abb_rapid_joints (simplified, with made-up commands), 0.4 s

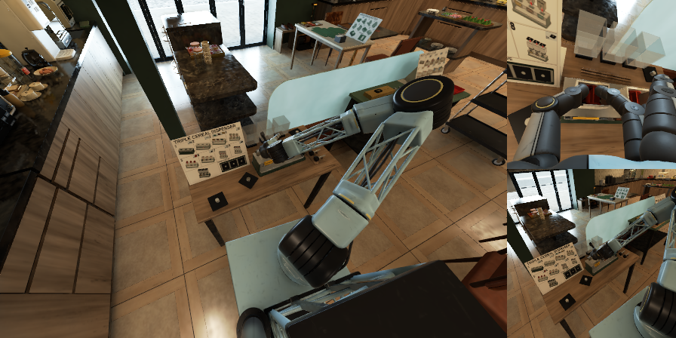R joints 66 61 65 140 31 -54 3, 666 -94 196, 74 -7 -67, 12 -96 24, 9, tips 0 -17 175, 30 111 168, 0 16 177, -30 110 169. Torso joints 556. Base. Camera 10 181 938, 57 -18 -80, -30 -96 0
MoveAbsJ [66.0,60.7,64.7,139.9,31.1,-53.7,2.8], v10, fine, tool0;
g_MoveTo 9.3;
Set_thumb [0.0,-16.7,175.0];
Set_index [30.3,110.7,168.4];
Set_middle [0.0,15.8,177.3];
Set_ring [-30.3,109.7,168.6];
Set_torso [555.6];
Set_base [0.0,0.0,0.0];

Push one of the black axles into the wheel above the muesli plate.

MoveAbsJ [66.5,59.6,65.7,140.1,32.3,-53.0,2.5], v20, fine, tool0;
g_MoveTo 20.4;
Set_thumb [0.0,-25.6,176.2];
Set_index [30.3,124.0,157.7];
Set_middle [0.0,20.1,177.8];
Set_ring [-30.3,123.8,157.6];
